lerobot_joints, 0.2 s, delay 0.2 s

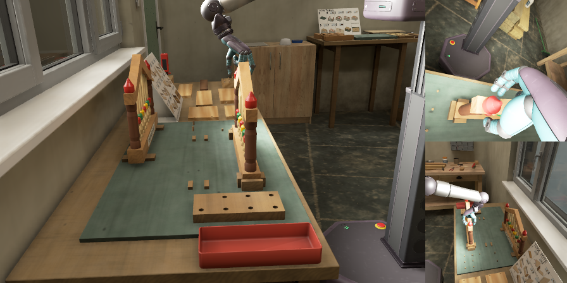R joints 38 92 65 55 122 -94 34, 562 -115 263, 10 -4 -99, -92 38 -11, 47, tips 14 16 124, 24 78 125, 6 78 126, -10 41 64, -22 40 58. Torso joints 929. Base. Camera 678 1236 510, -1 -94 -35, -100 2 -3
{"j1.pos": 38.3, "j2.pos": 92.0, "j3.pos": 64.6, "j4.pos": 54.8, "j5.pos": 121.8, "j6.pos": -93.5, "j7.pos": 34.1, "grip.pos": 49, "thumb_x.pos": 13.9, "thumb_y.pos": 16.3, "thumb_z.pos": 123.9, "index_x.pos": 23.8, "index_y.pos": 77.9, "index_z.pos": 125.0, "middle_x.pos": 6.5, "middle_y.pos": 77.9, "middle_z.pos": 125.7, "ring_x.pos": -10.2, "ring_y.pos": 40.6, "ring_z.pos": 64.0, "little_x.pos": -21.8, "little_y.pos": 39.6, "little_z.pos": 57.7, "t1.pos": 928.8, "forward.pos": 0.0, "left.pos": 0.0, "turn_left.pos": 0.0}

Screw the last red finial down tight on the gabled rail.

{"j1.pos": 38.4, "j2.pos": 90.9, "j3.pos": 65.0, "j4.pos": 55.1, "j5.pos": 122.2, "j6.pos": -94.4, "j7.pos": 34.4, "grip.pos": 48, "thumb_x.pos": 14.2, "thumb_y.pos": 16.4, "thumb_z.pos": 123.8, "index_x.pos": 23.8, "index_y.pos": 77.5, "index_z.pos": 124.9, "middle_x.pos": 6.5, "middle_y.pos": 77.9, "middle_z.pos": 125.7, "ring_x.pos": -10.2, "ring_y.pos": 40.6, "ring_z.pos": 65.7, "little_x.pos": -21.1, "little_y.pos": 39.3, "little_z.pos": 59.2, "t1.pos": 928.8, "forward.pos": 0.0, "left.pos": -0.1, "turn_left.pos": 0.0}
